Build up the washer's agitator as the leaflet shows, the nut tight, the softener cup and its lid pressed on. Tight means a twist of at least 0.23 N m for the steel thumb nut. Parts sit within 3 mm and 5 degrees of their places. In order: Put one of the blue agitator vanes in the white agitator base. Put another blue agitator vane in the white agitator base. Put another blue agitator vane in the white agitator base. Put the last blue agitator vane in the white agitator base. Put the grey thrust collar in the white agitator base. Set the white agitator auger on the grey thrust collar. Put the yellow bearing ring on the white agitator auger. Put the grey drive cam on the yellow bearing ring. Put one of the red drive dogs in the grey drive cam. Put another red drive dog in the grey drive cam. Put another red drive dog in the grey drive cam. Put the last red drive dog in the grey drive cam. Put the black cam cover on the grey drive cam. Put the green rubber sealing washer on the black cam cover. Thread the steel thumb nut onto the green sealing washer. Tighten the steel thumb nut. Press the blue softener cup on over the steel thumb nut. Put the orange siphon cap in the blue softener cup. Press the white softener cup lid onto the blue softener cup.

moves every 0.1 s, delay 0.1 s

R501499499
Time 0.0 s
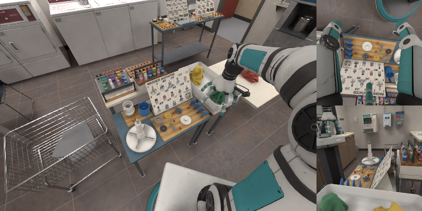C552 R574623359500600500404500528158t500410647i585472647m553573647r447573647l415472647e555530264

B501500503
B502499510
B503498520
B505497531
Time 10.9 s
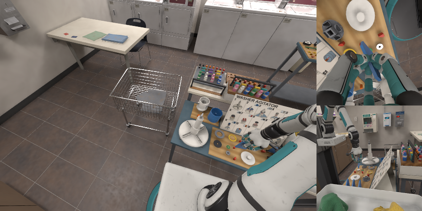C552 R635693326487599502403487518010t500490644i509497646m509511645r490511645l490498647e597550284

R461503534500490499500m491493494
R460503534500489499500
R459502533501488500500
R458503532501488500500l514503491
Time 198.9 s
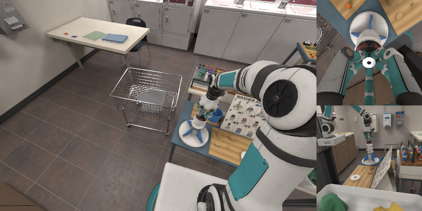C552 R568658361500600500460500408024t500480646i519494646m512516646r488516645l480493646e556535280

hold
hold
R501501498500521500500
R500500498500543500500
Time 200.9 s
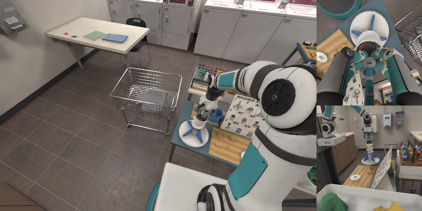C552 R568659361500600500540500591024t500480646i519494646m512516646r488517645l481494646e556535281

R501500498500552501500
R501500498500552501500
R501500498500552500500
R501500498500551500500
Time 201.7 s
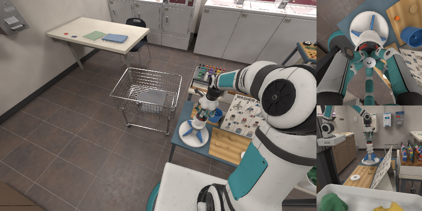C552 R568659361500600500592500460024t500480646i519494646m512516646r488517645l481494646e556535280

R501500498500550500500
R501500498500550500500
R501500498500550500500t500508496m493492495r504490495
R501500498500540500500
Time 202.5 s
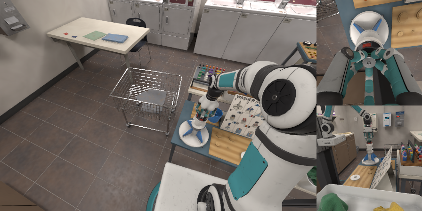C552 R568659361500600500511500401024t500480646i519494646m512516646r488516645l480493646e556535280

Rt500502499i496501499m498497499r501497499l504501499
Rt500499500i501500500m500501500r499500500l499500500
R500500498500496500500m500501500r499501500
R500501498500479500500m500501500
R501501499500460500500t500500499i500500499m501501500r499501500l499500500
R501500499500451500500t500498500i502499500m502502500r498502500l497499500
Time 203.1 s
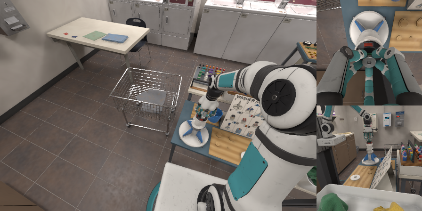C552 R568659361500600500542500409028t500477647i521493646m512518646r487517646l479492646e556535281

R501499499500450500500t500494500i506497500m504505500r496505501l494498500
R501499499500450500500t500494500i507497500r497505501l495499500
R501499499500450500500i505498500
R501499499500450501500i502500500l498500500
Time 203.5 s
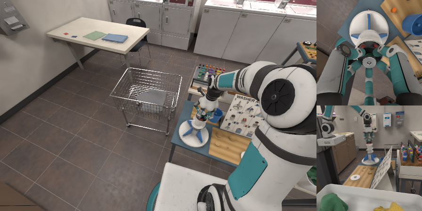C552 R568659361501600500594499465040t500471646i527491646m516522646r484522647l474491646e556535281

R500499499500450501500m501501500
R500499499500451500500
R501499499500451500500
R501499499500450500500
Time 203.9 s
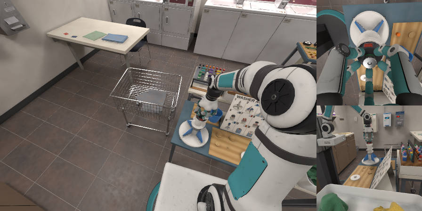C552 R568659361500600500595500530041t500471646i528491646m517523646r483523647l473491646e556535281

R501499499500450500500
R501499499500450500500
R501499499500450500500
R500499499500449500500
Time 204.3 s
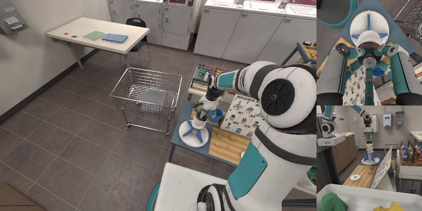C552 R568659361500600500547500588041t500471646i528491646m517523646r483523647l473491646e556535281

R500499498500449500500
R501499498500449500500
R501499499500450500500
R501499499500450500500
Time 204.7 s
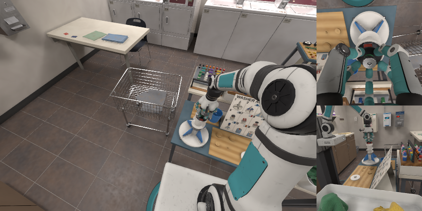C552 R568659361500600500462500592041t500471646i528491646m517523646r483523647l473491646e556535281

R500499499500450500500
R501499498500450500500
R501499499500450500500
R501499499500451500500
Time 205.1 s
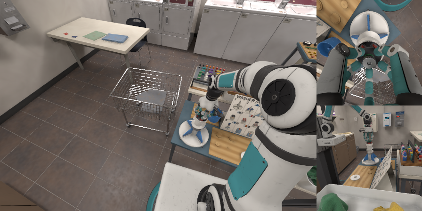C552 R568659361500600500412500548041t500471646i528491646m517523646r483523647l473491646e556535281

R501499499500450500500
R500499499500448500500
R500499499500449500500
R501499498500450500500
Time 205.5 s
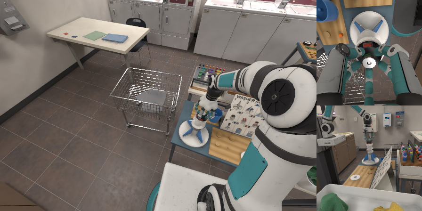C552 R568659361500600500404500472041t500471646i528491646m517523646r483523647l473491646e556535281

R501499498500450500500t500503500i497501500m498498500r502497500l503501500
R501499499500450500500t500507500i494502500m496495500r503496500l504501500
R501499499500458500500t500504500i491503500m498497500r503496500l504501500
R501499499500478500500t500504500i496501500m497496500r503496500l504501500
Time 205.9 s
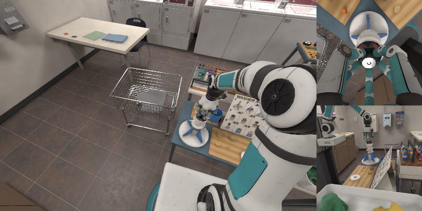C552 R568659361500600500450500414034t500476646i524492646m515521646r485520647l475492646e556535281

Rt500504500i496501500m497496500r503496500l504502500
Rl504502500
Rt500501499i496501498m499498498r502497498l503501498
R500499498501508500500t500503497i492502496m497495496r505493495l507502496
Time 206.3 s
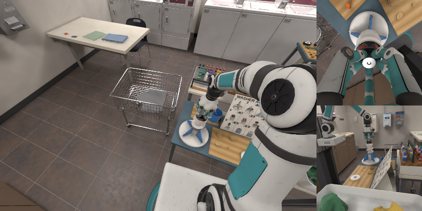C552 R568659361501600500460500408027t500479647i520494647m512517647r487517647l479493647e556535281

R500499498501529500500t500507496i488504494m494492494r507490493l510503494
R501499499500546501500t500505498i492503496m496495497r505493496l507502497
R501499499500550501500t500505498i491504496r504493496l507502497
R501498498500550500500t500506497i489505494m495494496r505491495l509503495
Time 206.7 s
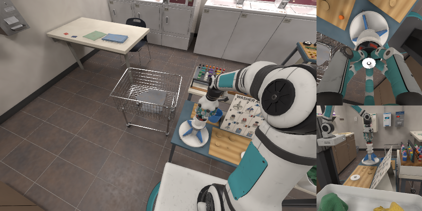C552 R568659361500600500421500438025t500479645i519493646m512516645r489517646l480494646e556535281

R501499498500550500500t500507496i488505493m494493495r506489493l511503494
R501499499500550500500r506489494
R501499499500550500500m494493496
R501499499500550500500t500506497i489504494
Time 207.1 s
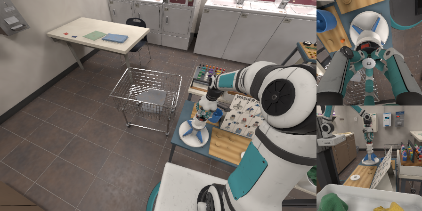C552 R568659361500600500401500511024t500480645i519494646m512516645r488517646l480494645e556535281

R501498499500550500500
R501499499500550500500
R501499499500550500500
R501499499500550500500
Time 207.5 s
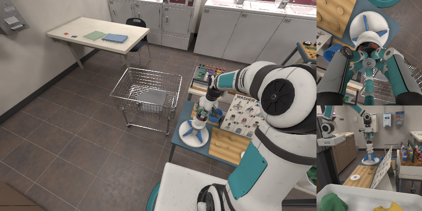C552 R568659361500600500436500577024t500480645i519494646m512516645r488517646l480494645e556535281

R501499499500550500500
R502499499500550500500
R502499499501550500500
R501499498501549500500
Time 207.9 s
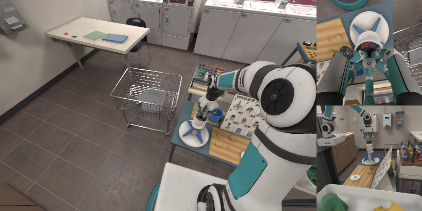C552 R568659361500600500508500600024t500480645i519494646m512516645r488517646l480493645e556535281

R501498498500549500500
R501498498500550500500
R501499498500550500500
R501499498500550501500
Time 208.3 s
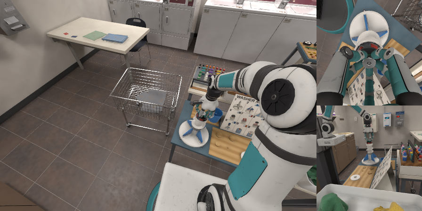C552 R568659361500600500575500566024t500480645i519494646m512516645r488517646l480493645e556535281

R501499498500550501500
R501499498500550500500i487505493r505488494l510503495
R501498498500550500500
R500499498500550500500
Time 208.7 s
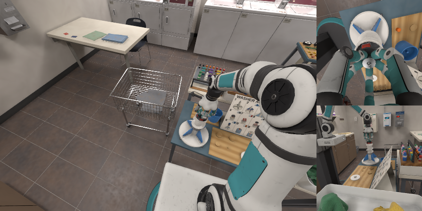C552 R568659361500600500600500495024t500479645i519494646m512516645r488516646l480493645e556535281

R500499498500550500500
R500499498500550500500
R500499498500550500500
R501499498500550500500
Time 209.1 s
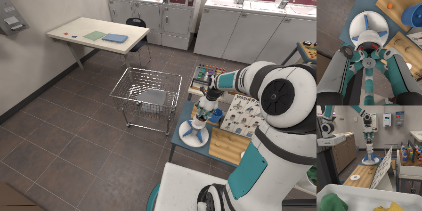C552 R568660361500600500568500427024t500479645i519494646m511516645r488516646l480493645e556535281

R501499498500551500500
R501499498500538500500i487504493m496493496r506489494l510504495
R500499498500517500500
Rt500505497i489503494m497495497r505491495l508504496
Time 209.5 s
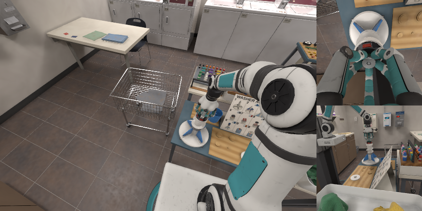C552 R568660361500600500512500401024t500479645i519494646m512516645r488516646l480493645e556535281

Rt500504498i491503495m498497498r503493496l506503497
Rt500505498m497496498r504492496l507503497
R501498499t500503499i495502498m498498499r502496498l503502499
Rt500501500i499500500m500499500r500500501l501500500
R500498499t500499500i501500500m501500500r500501500l500500499
R500499498l499500500
R500500498500487500500t500499499i500500499m500501499r499500499
R500499499500466500500t500499500i501500500m500502500r499501500l498500500
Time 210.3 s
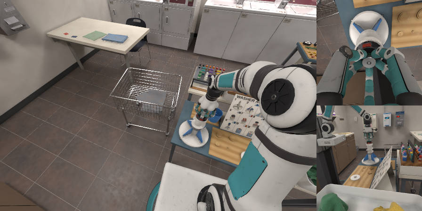C552 R568659361500600500511500401027t500477646i521493646m513517646r488518646l479492646e556535281

R501499499500453501500t500496500i504499500m503504500r497503500l496499500
R501499499500450501500t500496500m503504500
R501499499501451500500t500498500i503499500r498503500
R501499499501451500500t500499500i503499500r498503500l498499500
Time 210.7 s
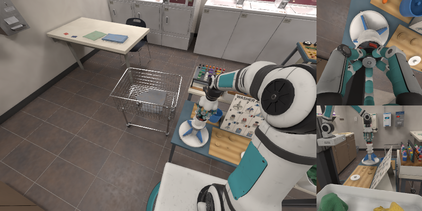C552 R568659361500600500568500427034t500474646i524492646m515520645r486519646l476492646e556535281

R501499499500450500500t500498501m501502501r498503500l498499500
R501499499500450500500m501502501
R501499499500450500500l498500501
R501499498500450500500
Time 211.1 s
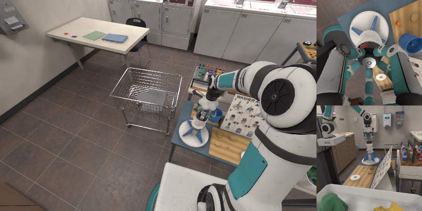C552 R568659361500600500600500494040t500472646i527491646m516522646r483523646l474491646e556535281

R501499498500449500500i501500500
R500499499500448500500
R500499499500449500500
R501499499500450500500r500501501
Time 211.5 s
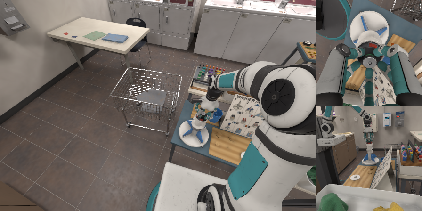C552 R568659361500600500574500567041t500471646i527491646m517523646r483523646l472491647e556535281

R501499498500450500500
R500499498500451500500
R500499499500451500500
R501499499500450500500
